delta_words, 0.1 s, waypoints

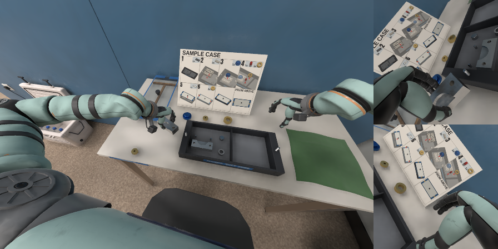R 337 375 304, 0 100 0, -9 0 100, 62, tips 13 2 105, 18 76 105, 4 76 105. L -90 428 321, 0 100 -1, -67 -1 -74, 32, tips 13 -16 105, 18 -60 106, 3 -61 106. Base. Head 14 49. Camera 1399, -2 81 59, 100 2 0

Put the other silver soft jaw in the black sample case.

R right 0 tipaway 0 open 1t500500500i500500500m500500500 L right 82 up 1 near 5 ccw 16 close 15t501491499i500505499m500504499 B500500500 E501498
